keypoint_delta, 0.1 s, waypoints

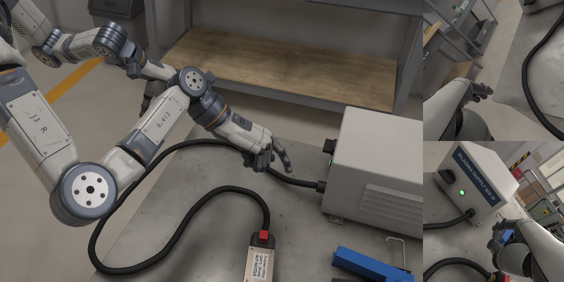R 86 578 591, 14 97 -18, 98 -16 -14, 0, tips 32 78 94, 29 110 121, 5 40 64, -10 38 59, -22 38 54. L -111 603 846, 0 100 0, -91 0 -41, 96, tips 15 12 123, 21 -106 124, 4 -106 125, -13 -107 122, -28 -104 102. Camera 693, 0 64 77, 100 0 0

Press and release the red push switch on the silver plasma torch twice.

R475490416478505537477509530t500500501i500499500m500500500r500500500l500499500 L500500500500500500500500500
